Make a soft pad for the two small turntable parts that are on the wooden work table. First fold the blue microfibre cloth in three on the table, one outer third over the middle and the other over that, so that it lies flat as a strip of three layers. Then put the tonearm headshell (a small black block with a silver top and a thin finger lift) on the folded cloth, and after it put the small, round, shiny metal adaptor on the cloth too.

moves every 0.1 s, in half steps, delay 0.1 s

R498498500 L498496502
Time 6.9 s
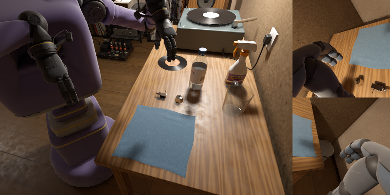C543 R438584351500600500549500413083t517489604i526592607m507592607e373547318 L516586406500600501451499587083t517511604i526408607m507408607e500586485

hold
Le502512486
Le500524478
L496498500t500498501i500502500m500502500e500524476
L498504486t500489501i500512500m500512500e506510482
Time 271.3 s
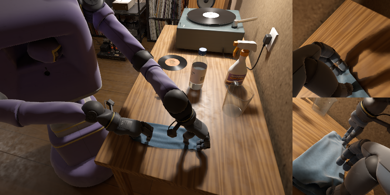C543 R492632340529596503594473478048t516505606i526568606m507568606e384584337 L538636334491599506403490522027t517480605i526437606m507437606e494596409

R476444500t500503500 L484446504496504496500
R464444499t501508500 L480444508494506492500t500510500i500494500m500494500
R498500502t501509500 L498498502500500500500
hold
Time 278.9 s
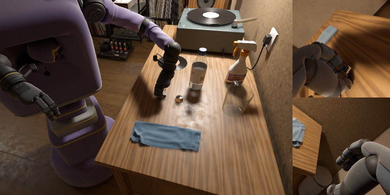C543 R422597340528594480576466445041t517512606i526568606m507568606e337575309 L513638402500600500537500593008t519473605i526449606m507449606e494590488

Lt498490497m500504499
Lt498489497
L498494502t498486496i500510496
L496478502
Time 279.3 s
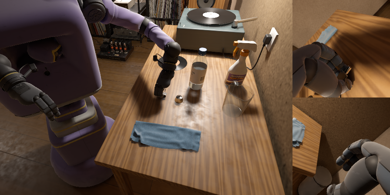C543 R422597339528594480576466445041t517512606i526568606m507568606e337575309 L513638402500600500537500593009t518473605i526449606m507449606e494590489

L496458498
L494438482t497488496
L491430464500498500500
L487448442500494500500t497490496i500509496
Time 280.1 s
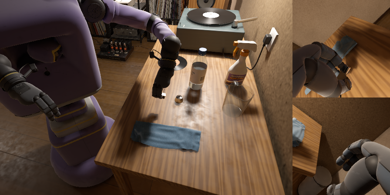C543 R422597339528594480576466445041t517512606i526568606m507568606e337575309 L510624381500600501531500595009t518473605i526449606m507449606e506584474

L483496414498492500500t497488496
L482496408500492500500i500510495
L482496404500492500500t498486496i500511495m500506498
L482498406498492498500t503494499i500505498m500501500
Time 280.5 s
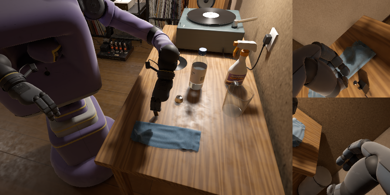C543 R422597339528594480576466445041t517512606i526568606m507568606e337575309 L506624361499600500526500597000t515464602i526454604m507454604e507593454

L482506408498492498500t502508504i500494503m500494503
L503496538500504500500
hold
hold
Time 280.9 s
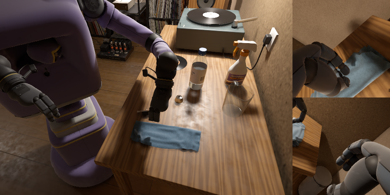C543 R422597340528594480576466445041t517512606i526568606m507568606e337575309 L506624361500600500526500597006t517470605i526449606m507449606e507593454

L498498500
hold
L492498510500496500500t500511500i500488500m500488500
L478500520500488500500t500523500i500478500m500477500
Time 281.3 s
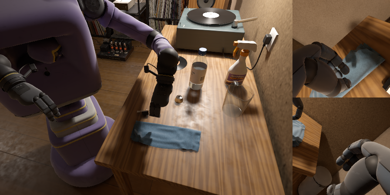C543 R422597339528594480576466445041t517512606i526568606m507568606e337575309 L506624361500600500525500597011t517473606i526446607m507446607e507593455

L465502533502478500500t500526500i500476500m500478500
L453506545502468500500i500482500m500483500
L451506545500468500500i500490499m500490499
L461502535500476500500
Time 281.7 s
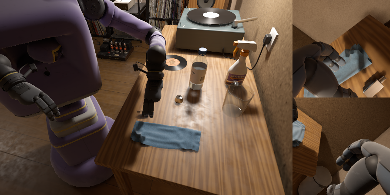C543 R422597340528594480576466445041t517512606i526568606m507568606e337575309 L497625369499600500505500600060t517498606i526422607m507422607e505593465

L476500520500486500500
hold
hold
hold
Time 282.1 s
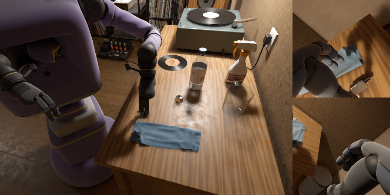C543 R422597339528594480576466445041t517512606i526568606m507568606e337575309 L494626372499600500499500600063t517499606i526420606m507420606e504593467

L494514502
L492532502500502498500
L494544502500504498500
L496548500
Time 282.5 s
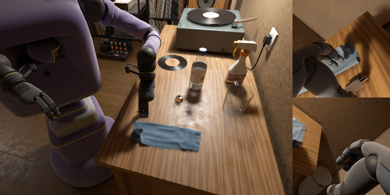C543 R422597339528594480576466445041t517512606i526568606m507568606e337575309 L493632372500600500500500600063t517499606i526420606m507420606e502595468

L496538500
L496522502
L498506502
hold
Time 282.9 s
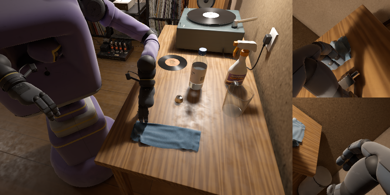C543 R422597339528594480576466445041t517512606i526568606m507568606e337575309 L493638372500600500501500600064t517499606i526420606m507420606e500597469

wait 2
Lt500489500i500513501m500513501
hold
Lt500489500i500512500m500512500
Lt500490500i500512500m500512500
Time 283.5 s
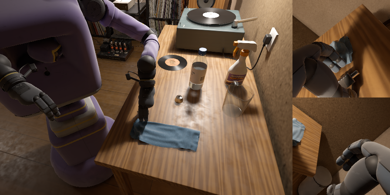C543 R422597339528594480576466445041t517512606i526568606m507568606e337575309 L493638372500600500501500600042t517489606i526432607m507432607e500597469

Lt500491500i500513500m500513500
Lt500491500i500513500m500513500
Lt500490500i500506500m500506500
Lt500490500i500505500m500505500
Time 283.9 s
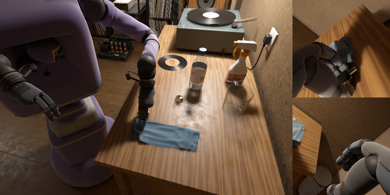C543 R422597339528594480576466445041t517512606i526568606m507568606e337575309 L493638372500600500501500600018t517479606i526445607m507445607e500597469

Lt500494499i500506498m500504499
Lt500500499i500502499m500502499
Lt500491497i500507497m500504498
Lt501483495i500510496m500505498
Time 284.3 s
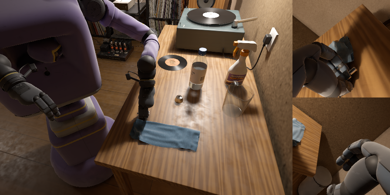C543 R422597339528594480576466445041t517512606i526568606m507568606e337575309 L493638372500600500501500600013t517476605i526448606m507448606e500597469

Lt502479493i500513494m500507497
hold
hold
Lt502483495i500512495
Lt501486496i500510496m500505498
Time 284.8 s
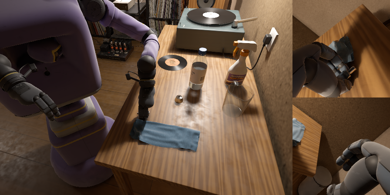C543 R422597339528594480576466445041t517512606i526568606m507568606e337575309 L493638372500600500501500600010t517474605i526448606m507448606e500597469

Lt501490497i500508497m500504499
Li500507498
Lt501491498
Lt501492498m500504499
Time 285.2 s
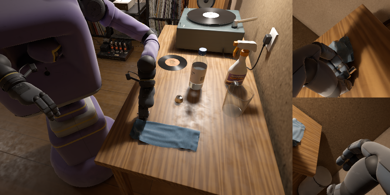C543 R422597339528594480576466445041t517512606i526568606m507568606e337575309 L493638372500600500501500600011t517474605i526447607m507447607e500597469

L498492500t501487496i500510496m500505498
L498482500t501484495i500511495m500506498
L498468502t501483495
L498456502i500511495
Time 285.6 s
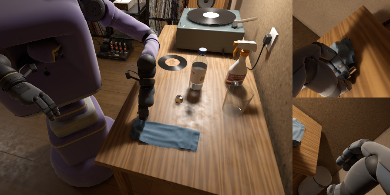C543 R422597339528594480576466445041t517512606i526568606m507568606e337575309 L493634372500600500501500600011t517474605i526448607m507448607e501596468

L498456502e508492492
L498466502e506496492
L498480502500502500500e504498494
L498490502t502485495
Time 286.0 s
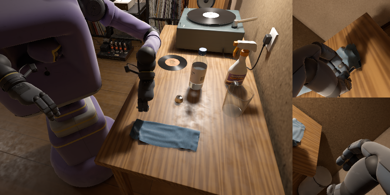C543 R422597339528594480576466445041t517512606i526568606m507568606e337575309 L493628372500600500501500600010t517474605i526448607m507448607e503594468

hold
hold
hold
L506496486500502500500
L513496470500506500500
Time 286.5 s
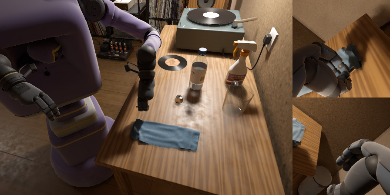C543 R422597340528594480576466445041t517512606i526568606m507568606e337575309 L493628372500600500502500600010t517474605i526448607m507448607e503595466

L523494452500510500500
L529494439500512500500
L533492433498512500500
L533494431498514500500t502484495i500512495m500507498
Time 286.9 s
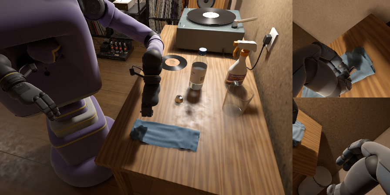C543 R422597339528594480576466445041t517512606i526568606m507568606e337575309 L499627360500600501509499600010t517474605i526448607m507448607e504597453

L531504435500512498500t502482494i500513494m500508497
L527514444500510498500t502480493i500514494
L515522466498506500500
L504524488
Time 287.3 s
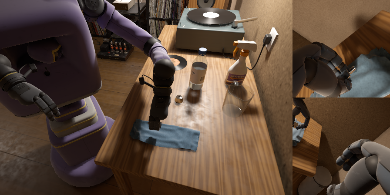C543 R422597339528594480576466445041t517512606i526568606m507568606e337575309 L506630347500600501518499598010t517474605i526448607m507448607e504599441

L500514502t502483495i500512495m500507498
Lt501487496i500510496m500505498
L498498502i500509496
hold
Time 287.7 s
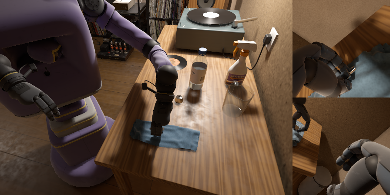C543 R422597340528594480576466445041t517512606i526568606m507568606e337575309 L506633347500600500518500598010t517474606i526448607m507448607e503599441

Lt501487496
L498502500
L498508500
L498512500
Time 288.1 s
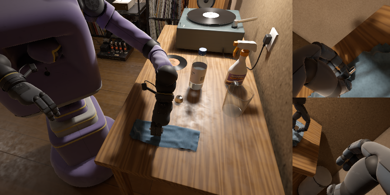C543 R422597339528594480576466445041t517512606i526568606m507568606e337575309 L506634347500600500518500598011t517474605i526448607m507448607e503600441

L498512502
L498510502
L498506502
L498502500
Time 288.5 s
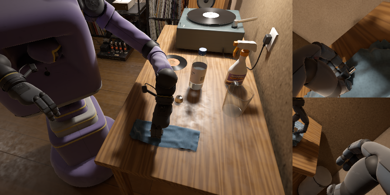C543 R422597339528594480576466445041t517512606i526568606m507568606e337575309 L506637347500600500518500598011t517474605i526448607m507448607e502601441

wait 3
Lt501493498i500505498m500503499
Lt500499500i500499500m500499500
Lt500502500i500498500m500498500
Lt500504500i500496500m500496500
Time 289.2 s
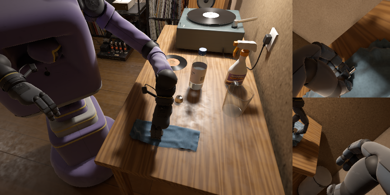C543 R422597339528594480576466445041t517512606i526568606m507568606e337575309 L506637346500600500518500598014t517476606i526447607m507447607e502601441

Lt500510500i500488500m500490500
Lt500514499i500485499m500486499
Lt500509500i500488500
Lt500504500i500494500
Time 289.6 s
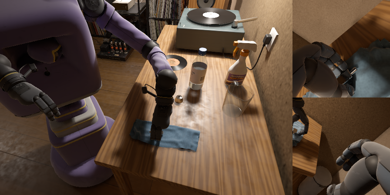C543 R422597339528594480576466445041t517512606i526568606m507568606e337575309 L506637346500600500518500598038t517487605i526434607m507434607e502601441

hold
hold
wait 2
L498474502t500505500i500494500m500494500
L500448506t500509500i500491500m500491500
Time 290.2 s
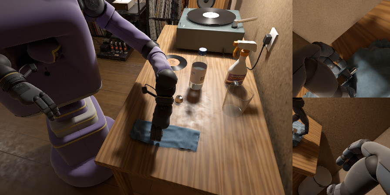C543 R422597339528594480576466445041t517512606i526568606m507568606e337575309 L506635347500600500518500598042t517488606i526431607m507431607e502600441

L508426524500492500500t500508500
L519418544500482500500i500496500m500496500
L531438561500474500500
L539466571500470500500
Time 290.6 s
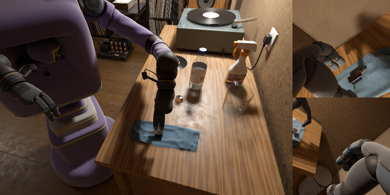C543 R422597339528594480576466445041t517512606i526568606m507568606e337575309 L510621355500600500506500600056t517496606i526424607m507424607e507594449

L545490581500466500500
L549502585500462500500
L552510589500462500500e495466586
L551510587500464500500e489468580
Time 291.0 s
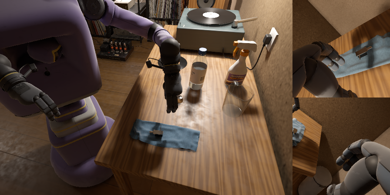C543 R422597340528594480576466445041t517512606i526568606m507568606e337575309 L521621373500600500479500598057t517496606i526424607m507424607e507587468

L552510589500464500500e473494570
L552510589502464500500e463514561
L541510573502470500500e467516547
L527506550500480500500
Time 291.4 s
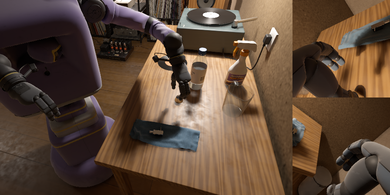C543 R422597340528594480576466445041t517512606i526568606m507568606e337575309 L532623390500600500455500589057t517496606i526424607m507424607e501587482

L512502526500490500500
hold
hold
L498496502
L498496502
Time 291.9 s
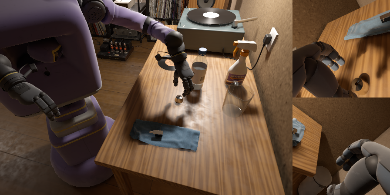C543 R422597340528594480576466445041t517512606i526568606m507568606e337575309 L534624394500600500451500587057t517496606i526424607m507424607e499588484

L498498502
L498510500
L498522500
L496532500502498500500
L496538502
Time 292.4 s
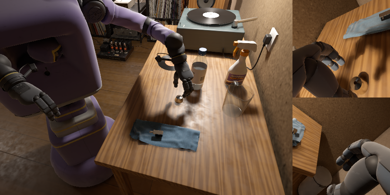C543 R422597340528594480576466445041t517512606i526568606m507568606e337575309 L534627394500600500451500587057t517496606i526424607m507424607e498589484

L498542500
L498540500
L498528502
L498516502
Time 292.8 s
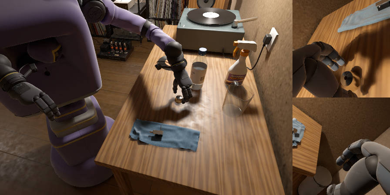C543 R422597340528594480576466445041t517512606i526568606m507568606e337575309 L534636394500600501451499587057t517496606i526424607m507424607e496593483

L498506502
hold
hold
L498496500
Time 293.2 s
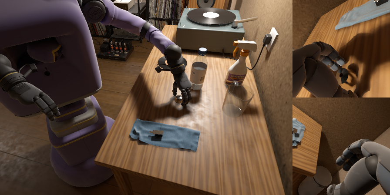C543 R422597340528594480576466445041t517512606i526568606m507568606e337575309 L534638394500600501451499587057t517496606i526424607m507424607e496593483

Lt500495500i500505500m500505500
Lt500488500i500512500m500512500
Lt500488500i500512500m500512500
Lt500489500i500512500m500512500
Lt500492500i500505500m500505500
Lt500498500i500504500m500504500
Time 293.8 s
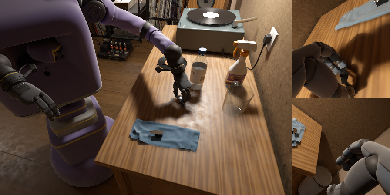C543 R422597340528594480576466445041t517512606i526568606m507568606e337575309 L534638394500600501451499587031t517484606i526437607m507437607e496593483

Lt501494499i500506498m500503499
Lt502483496i500513496m500507498
Lt502476493i500517494m500509497
Lt502479494i500515495m500507498
